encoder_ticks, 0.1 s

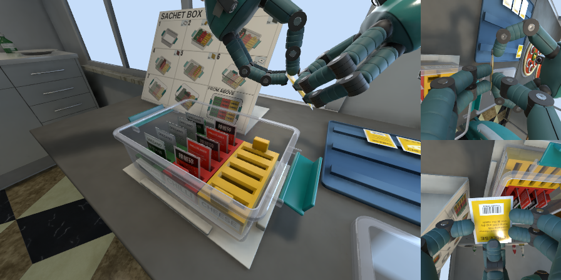R joints 90 65 -86 109 -65 36 57, 453 -44 138, 10 67 -73, -99 14 0, 38, tips 0 -27 129, 12 28 130, -12 28 130. L joints 78 49 -62 95 -64 58 -47, 454 -19 164, -10 -72 -68, -10 -68 73, 0, tips 0 9 145, 12 -7 146, -12 -7 146. Torso joints 486. Base. Head 15 35. Camera 193 23 210, 79 21 -58, 26 -97 0
3068,2783,1073,3288,1313,2461,2699,38,0,-27,129,12,28,130,-12,28,130,2935,2608,1340,3127,1317,2705,1515,0,0,9,145,12,-7,146,-12,-7,146,486,0,0,2048,2220,2451

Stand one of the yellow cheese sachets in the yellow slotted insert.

3069,2783,1073,3288,1314,2463,2700,39,0,-29,130,12,29,130,-12,29,131,2936,2608,1340,3128,1317,2705,1517,0,0,0,141,12,-2,144,-12,-2,144,486,0,0,2048,2221,2449
